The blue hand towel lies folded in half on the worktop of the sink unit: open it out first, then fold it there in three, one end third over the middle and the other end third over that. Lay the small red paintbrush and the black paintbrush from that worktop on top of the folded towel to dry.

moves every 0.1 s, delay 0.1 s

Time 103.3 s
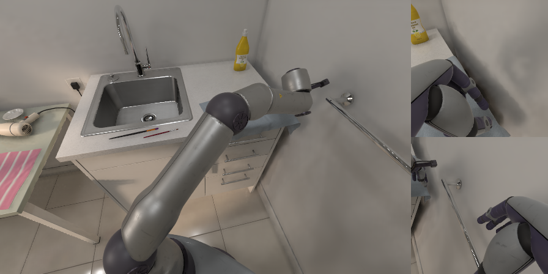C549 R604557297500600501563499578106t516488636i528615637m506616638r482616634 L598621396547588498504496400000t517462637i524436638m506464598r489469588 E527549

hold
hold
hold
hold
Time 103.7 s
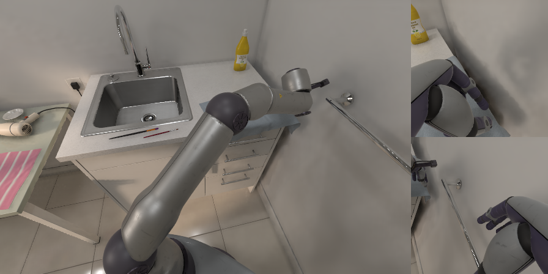C549 R604557297500600501563499578106t516488636i528615637m505616638r482616634 L598621396547588498504496400000t517462637i524436638m505464598r489469588 E527549

hold
hold
hold
hold
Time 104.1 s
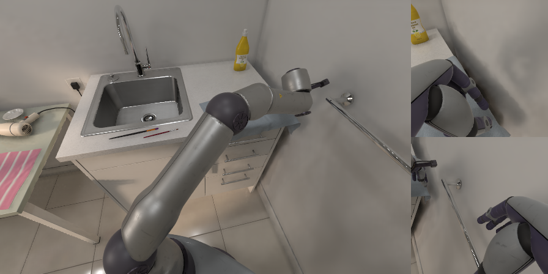C549 R604557297500600501563499578106t516488636i528615637m505616638r482616634 L598621396547588498504496400000t517462637i524436638m505464598r489469588 E527549

L493497503500502501500t499504500i500496500
L485494507501504503500t499510500i501490500
L473491513502507506500t499515500i501485500
L463492517502509508500t500517500i502483500
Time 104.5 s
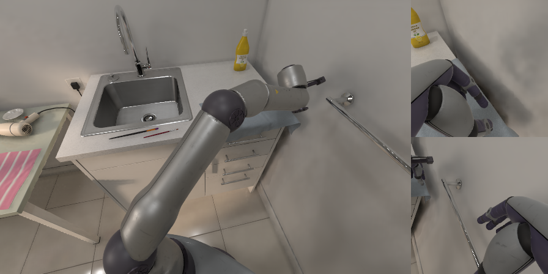C549 R604557297500600501563499578106t516488636i528615637m505616638r482616634 L594620398545589498501497400002t517466637i524432638m506464598r489469588 E527549

L455493519502511509500t500518500i502483500
L453496518502512510500t500518500i502483500
L450498518503512510500t500518500i502483500
L449499516503512510500t500518500i502482500
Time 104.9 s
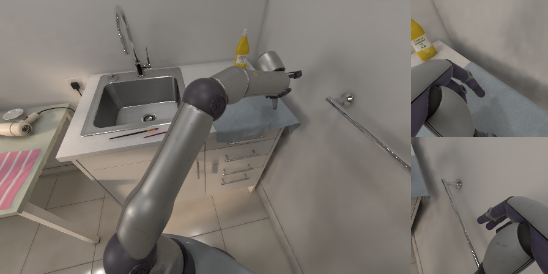C549 R604557297500600501563499578106t516488636i528615637m505616638r482616634 L573617406530595494483500401038t516490637i526407638m505464598r489469588 E527549

L449499514503513510500t500516500i501484500
L449499513503513509500t500511499i501489500
L449500512504513509500
L450501510504513509500
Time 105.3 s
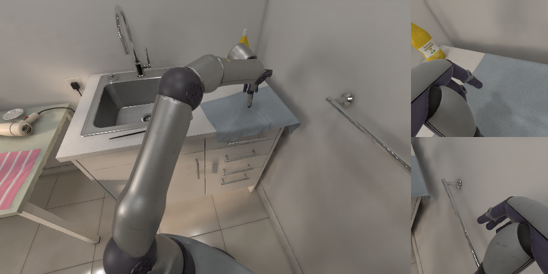C549 R604557297500600501563499578106t516488636i528615637m505616638r482616634 L550617413515599495464501407066t516509637i528389638m505464598r489469588 E527549

L452504508504512508500
L455508507504511507500
L467509505503508505500
L479508503502505504500
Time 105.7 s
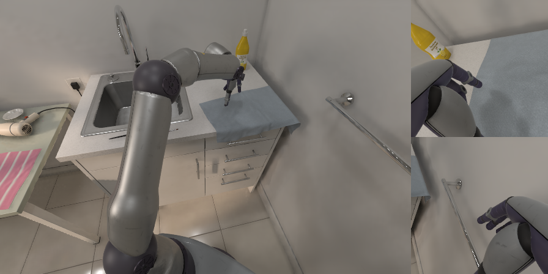C549 R604557297500600501563499578106t516488636i528615637m506616638r482616634 L529619416504600500448502414067t516510636i528388638m506464598r489469588 E527549

L490504501
hold
hold
L500505500
L501511500
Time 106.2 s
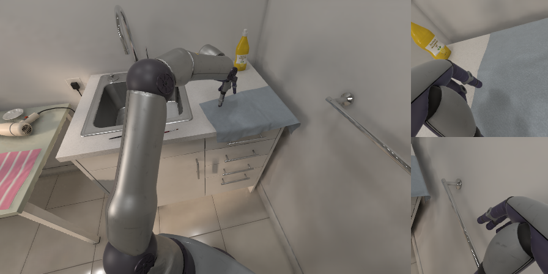C549 R604557297500600501563499578106t516488636i528615637m505616638r482616634 L525621417501600501446501416067t516510636i528388638m505464598r489469588 E527549

L500517500
L500518500
L500515500
L500510500500500501500
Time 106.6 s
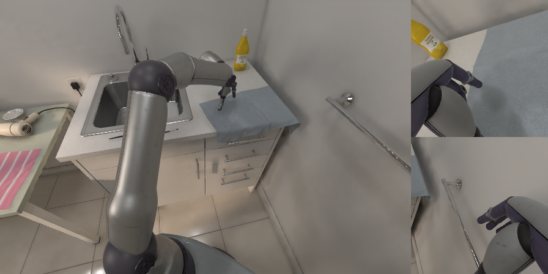C549 R604557297500600501563499578106t516488636i528615637m506616638r482616634 L525627417501600501446501416067t516510636i528388638m505464598r489469588 E527549

hold
L500501500500500500500
hold
hold
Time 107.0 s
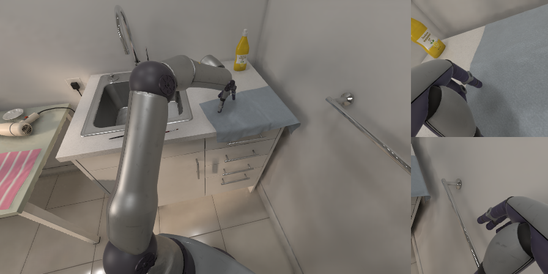C549 R604557297500600501563499578106t516488636i528615637m506616638r482616634 L525630417501600501446501416067t516510636i528388638m506464598r489469588 E527549

L500501500
L500503500
L500505500
L500505500
L500504500
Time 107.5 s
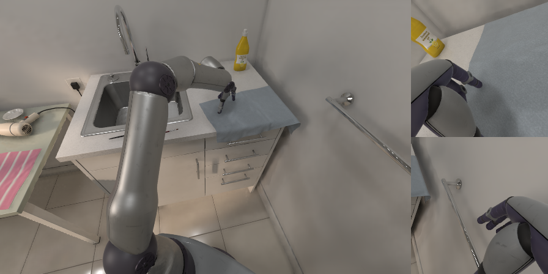C549 R604557297500600501563499578106t516488636i528615637m505616638r482616634 L525631417501600501446501416067t516510636i528388638m506464598r489469588 E527549

L500504500
L500505500
hold
hold
L499504501i500501500
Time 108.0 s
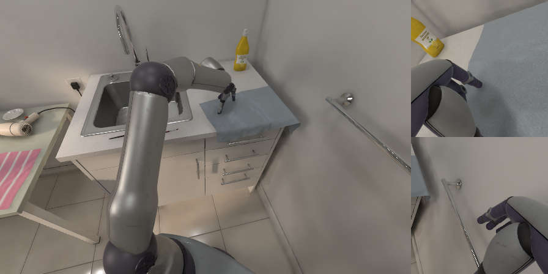C549 R604557297500600501563499578106t516488636i528615637m505616638r482616634 L525632417501600501446501416068t516510636i528388638m505464598r489469588 E527549

L497504504500501500500
L493505508500502500500t501499500
L489505512500504500500
L486505515500505501500
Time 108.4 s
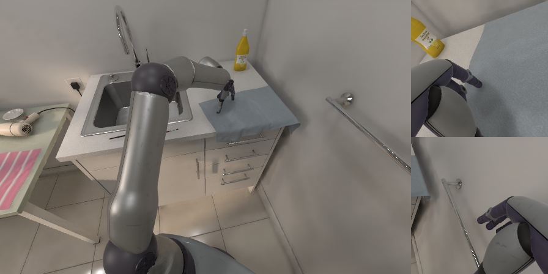C548 R604557297500600501563499578106t516488636i528615637m505616638r482616634 L524632418501600501445501417069t518512636i528388638m505464598r489469588 E527549

L486505516500505501500t498497501
L485505517500505500500t498496501
L485505517500505500500
L485505516500505500500t497495501i500502501
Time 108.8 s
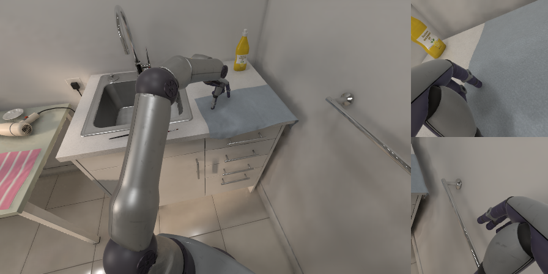C548 R604557297500600501563499578106t516488636i528615637m505616638r482616634 L518632426501600501438501422069t518511636i528388638m505464598r489469588 E527549

L485505517500505500500t497495500
L486505517500505500500
L487505516500505500500t497495500
L488505513500504500500
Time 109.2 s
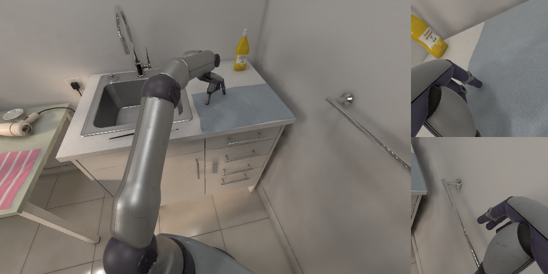C548 R604557297500600501563499578106t516488636i528615637m506616638r482616634 L512632433501600500433501426066t517508636i528388638m505464598r489469588 E527549

L491505510500503500500
L495506506501502500500i500502500
L497506503
L498506501500501500500
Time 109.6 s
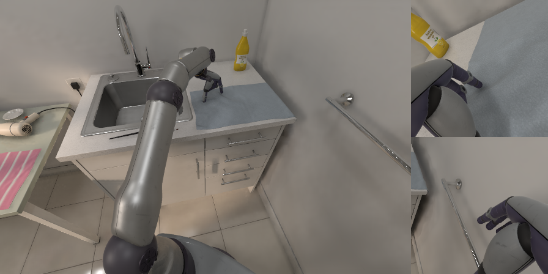C548 R604557297500600501563499578106t516488636i528615637m506616638r482616634 L509632436501600501430501429063t517506636i528389638m506464598r489469588 E527549

hold
hold
hold
hold
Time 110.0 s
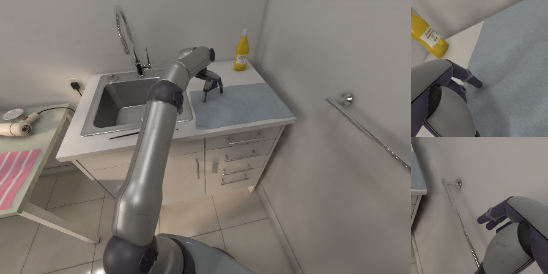C548 R604557297500600501563499578106t516488636i528615637m506616638r482616634 L509632436501600500430500429063t517506636i528388638m505464598r489469588 E527549

hold
hold
Li500501501
L498505501t498499500
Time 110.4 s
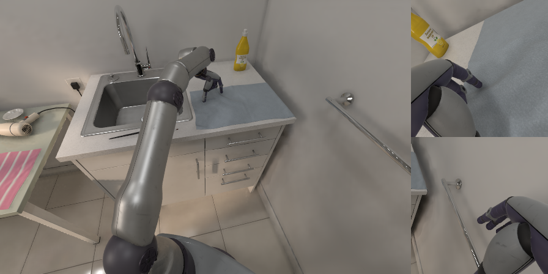C548 R604557297500600501563499578106t516488636i528615637m505616638r482616634 L509632436501600500430501429063t517506636i528388638m505464598r489469588 E527549

L497505501
L495505501
L493505501
L493505501
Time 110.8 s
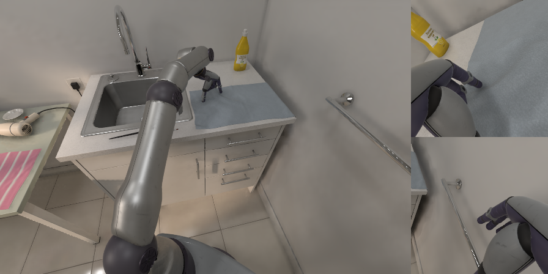C548 R604557297500600501563499578106t516488636i528615637m505616638r482616634 L507632436501600500430501429063t517505636i528388638m506464598r489469588 E527549

L495505500t499500500
hold
hold
hold
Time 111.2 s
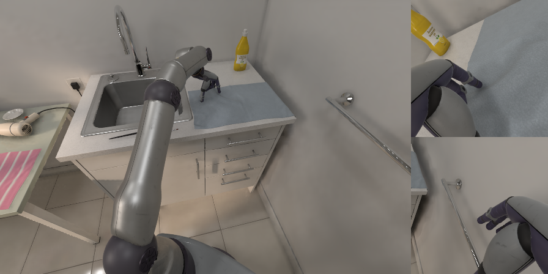C548 R604557297500600501563499578106t516488636i528615637m505616638r482616634 L506632436501600500430501429063t516505636i528388638m505464598r489469588 E527549

hold
L499497500t500496502
L498493499500500500500t500488502i499506500
L496486497500498501500t500486501i499510500
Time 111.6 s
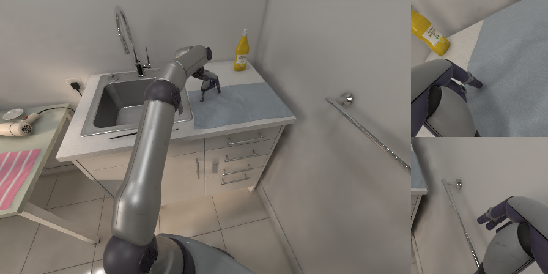C549 R604557297500600501563499578106t516488636i528615637m505616638r482616634 L506631436501600500430500429062t516505636i528389638m506464598r489469588 E527549

L492480494499495503500t500491499i499510499
L486479490498492505500t500494499i499509499
L481483488498489507500t500492500i499511500
L478489485499487508500t500489500i499512500
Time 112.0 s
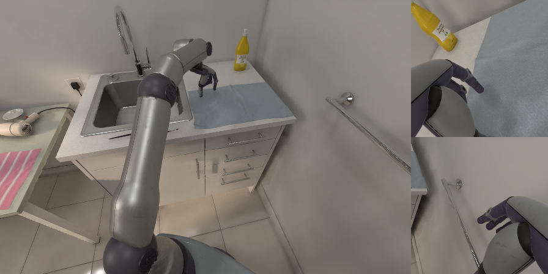C549 R604557297500600501563499578106t516488636i528615637m506616638r482616634 L501623433495600498437495423041t516491637i527402638m505464598r489469588 E527549

L478493482500486509500t500490500i499512500
L478494477502486509500t500491500i499512500
L481495472504486508500t500502500i500501500
L487494464506488506500t501488498i499514498m500501498r500501498
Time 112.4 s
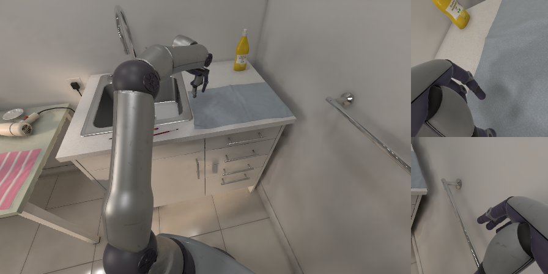C549 R604557297500600501563500578106t516488636i528615637m505616638r482616634 L490620424483599497455490411022t516479637i525417638m505464598r489469588 E527549

L494494457508492504500t500500499i500503500m500499500r500500501
L501495452508496501500t500497500i500505500r500500501
L507497449506499498500t500490498i499510498m500500499r500500499
L510500451504501496500t500500501i500500501m500500501r500500501
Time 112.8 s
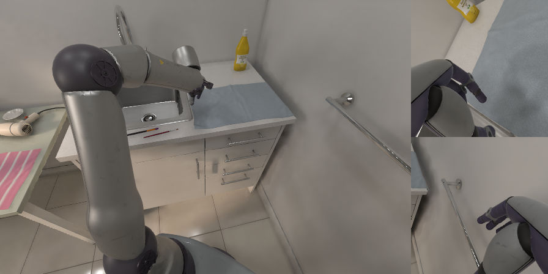C549 R604557297500600501563500578106t516488636i528615637m506616638r482616634 L489617405479598507465499406017t517476637i525422638m506463598r489469588 E527549

L510501455502502495500t500493499i499507499m500501499r500500499
L508501466500502496500t500506501i501494501m500500501r500500501
L506502478499502498500
L503502491499501499500
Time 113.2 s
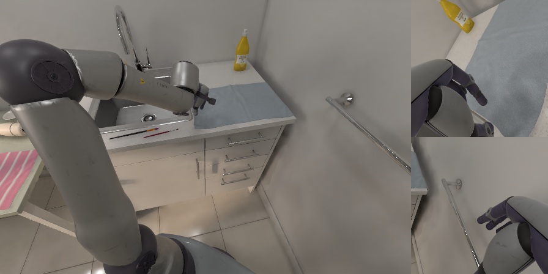C548 R604557297500600501563500578106t516488636i528615637m505616638r482616634 L493617388485598511463505407011t517473636i525426638m506464598r489469588 E527549

L500501497t500502500
hold
hold
L500500501
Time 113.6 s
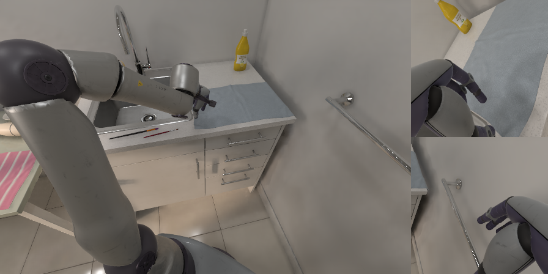C549 R604557297500600501563499578106t516488636i528615637m506616638r482616634 L493617387486598511462505408016t517476637i525422638m505464598r489470588 E527549

hold
L500503500
L500508500
L500514500
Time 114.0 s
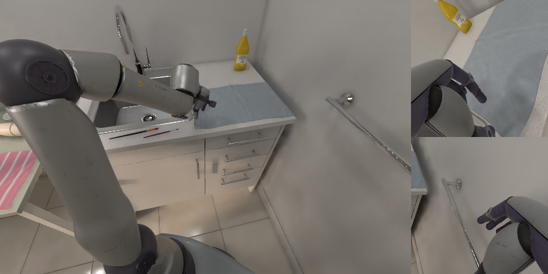C549 R604557297500600501563499578106t516488636i528615637m505616638r482616634 L494618387486598511462505408016t517476637i525422638m505464598r489470588 E527549

L500520499
L500522499
L501519499500500499500
L500514500
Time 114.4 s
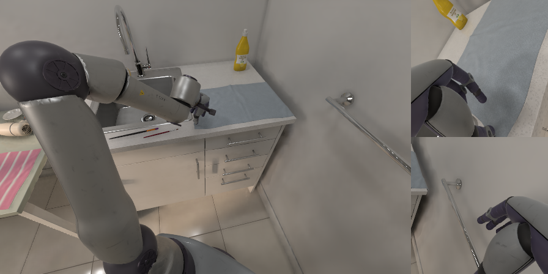C549 R604557297500600501563499578106t516488636i528615637m505616638r482616634 L494626386486598511462504408016t517476637i525422638m506464598r489470588 E527549

L500509500
L500505500
hold
hold
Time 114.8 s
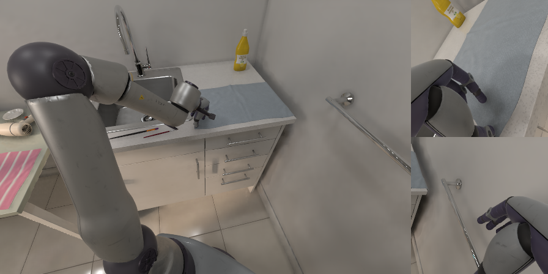C549 R604557297500600501563499578106t516488636i528615637m506616638r482616634 L494630387486598511462505408016t517476637i525422638m505464598r489470588 E527549

hold
L500501500
L500502500
L500503500
L500504500
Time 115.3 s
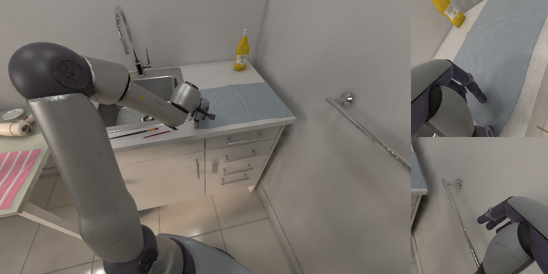C549 R604557297500600501563499578106t516488636i528615637m505616638r482616634 L494630387486598511462505408016t517476637i525422638m506464598r489470588 E527549

L500504500
L500504500
L500504500
Lt500500501
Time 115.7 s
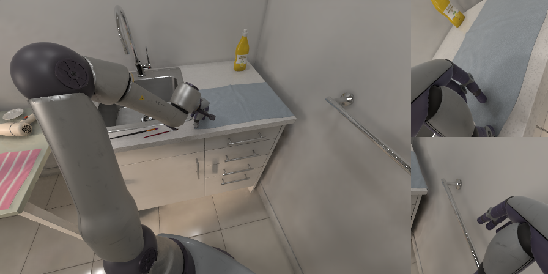C548 R604557297500600501563499578106t516488636i528615637m506616638r482616634 L494631387486599511462505408016t516476636i525422638m505464598r489470588 E527549

hold
hold
L500504500499500501500
L500503501498500502500
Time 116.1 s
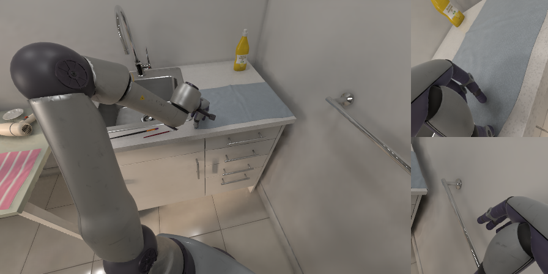C548 R604557297500600501563499578106t516488636i528615637m505616638r482616634 L494631386486599510462504407015t516475637i525422638m505464598r489470588 E527549

L500503501498501502500
Lt501501500
Lt501501500
hold
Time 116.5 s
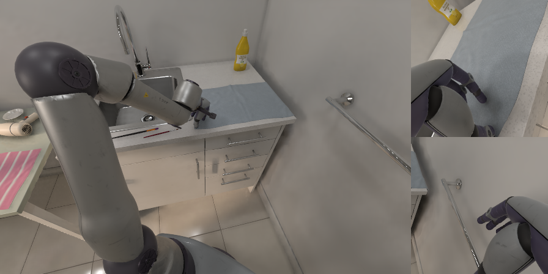C549 R604557297500600501563499578106t516488636i528615637m505616638r482616634 L494631387484598508462501408016t516476637i525423638m505464598r489470588 E527549

hold
Lt500495500i499503501
Lt500494500
Li500504500
L499504500t500495500i499507500
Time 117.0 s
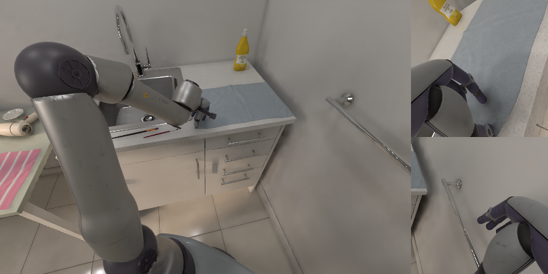C549 R604557297500600501563499578106t516488636i528615637m506616638r482616634 L494631387485598508461502408012t516472637i525424639m505464598r489470588 E527549

Lt500495500i499507500
Li499507500
Lt500495500i499508499
Lt500495500i499508499
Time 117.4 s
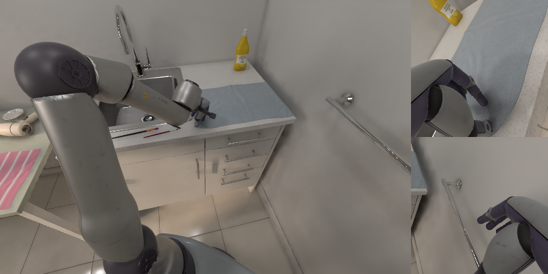C549 R604557297500600501563499578106t516488636i528615637m506616638r482616634 L494631387485598509462502408004t517467637i524429639m506464598r489470588 E527549

Lt500495500i499507500
Lt500495500i500506500
Lt499494500i499506500
Lt499494499i499508499
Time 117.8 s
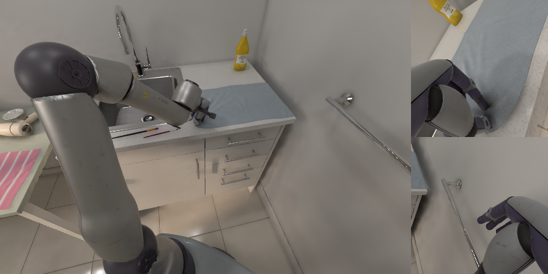C549 R604557297500600501563499578106t516488636i528615637m505616638r482616634 L494631387485598509462502408000t517462637i524436639m505463599r489470588 E527549

Lt499493499i499507499
Lt499492499i499507499
L500504499i499505499
Lt499492499i499505499
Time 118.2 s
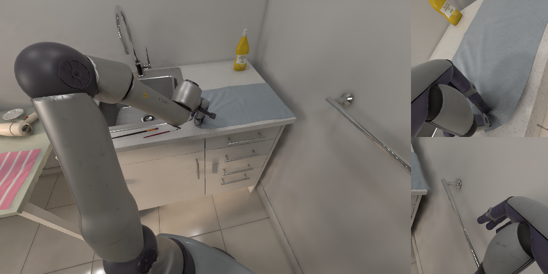C548 R604557297500600501563499578106t516488636i528615637m505616638r482616634 L494631387484598508462502408000t517459638i523444638m505463599r489470588 E527549

Lt500491499
Lt500491497i500507497
Lt501477491i498521490m500502496r500501496
Lt503464483i497534481m500502495r500502495
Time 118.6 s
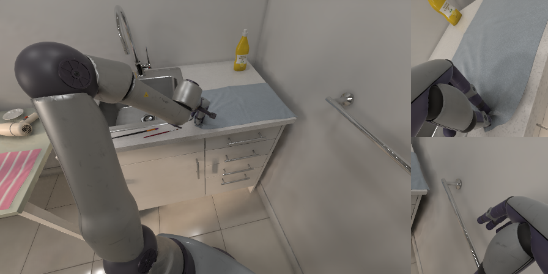C548 R604557297500600501563499578106t516488636i528615637m506616638r482616634 L494631387484598508462501408000t517458639i523444638m506462600r489470588 E527549

Lt505458479i497539476m500502495r500501495
Lm500502495r500501495
L500500500m500502495r500501495
L500499500i497537476m500502495r500501495
